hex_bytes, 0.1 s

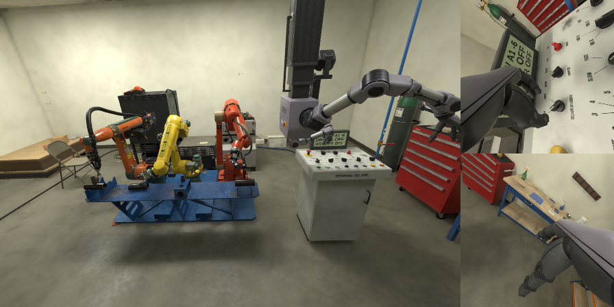R 1024 363 884, 0 100 0, 100 0 -3, 96, tips 15 -12 123, 26 105 124, 5 106 125, -16 106 122, -40 102 103. L 890 693 1737, -19 97 16, -83 -7 -55, 45, tips 15 -17 124, 23 -77 126, 5 -76 125, -11 -40 67, -27 -38 60. Base. Camera 1744, -2 40 92, 100 5 0

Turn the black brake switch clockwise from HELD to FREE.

8008008008008008000008008008008008008008008008008008008008008008007F47DB8808028027DF81A80080D8007FD81880180081C800800800800800800800800800800
